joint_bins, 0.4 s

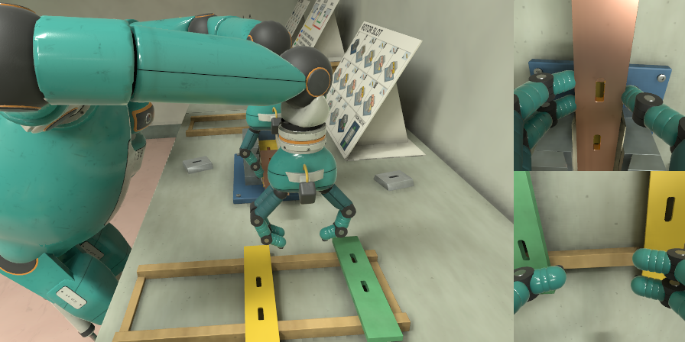R joints -36 113 53 100 -73 78 26, 424 -467 56, 0 0 -100, -99 11 0, 48, tips 0 -34 130, 12 32 131, -12 32 131. L joints 128 -6 -72 45 -86 94 -108, 424 -245 67, 0 3 -100, -99 11 0, 34, tips 0 26 145, 12 -25 146, -12 -25 147. Torso joints 402. Base. Camera 305 -941 401, 11 90 -43, 99 -15 -5

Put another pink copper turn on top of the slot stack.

128 128 128 128 128 128 128 98 128 128 128 128 128 128 128 128 128 128 128 128 128 128 128 128 73 128 151 136 128 109 134 128 109 134 128 128 128 128
